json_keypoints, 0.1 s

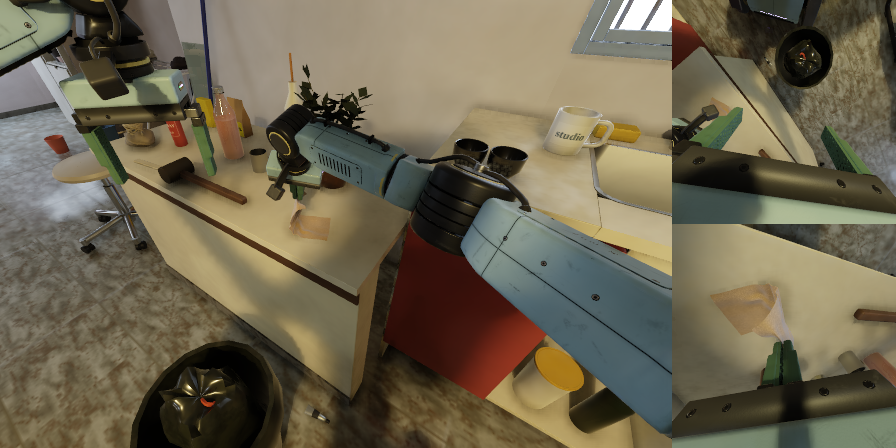R 666 -36 854, 44 0 -90, 30 94 14, 2. L 492 152 1032, 0 0 -100, 0 100 0, 110. Camera 105 -17 1221, 75 -15 -64, -20 -98 0
{"right": {"points": [613.1, -35.5, 962.3, 662.4, -45.9, 852.9, 668.9, -25.6, 856.0]}, "left": {"points": [492.0, 151.9, 1152.4, 492.1, 217.1, 1032.4, 492.1, 87.1, 1032.3]}}

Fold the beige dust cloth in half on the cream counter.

{"right": {"points": [614.5, -23.0, 962.3, 664.5, -33.0, 853.2, 671.1, -14.4, 856.3]}, "left": {"points": [491.9, 151.9, 1152.3, 492.1, 217.0, 1032.4, 492.1, 87.0, 1032.3]}}
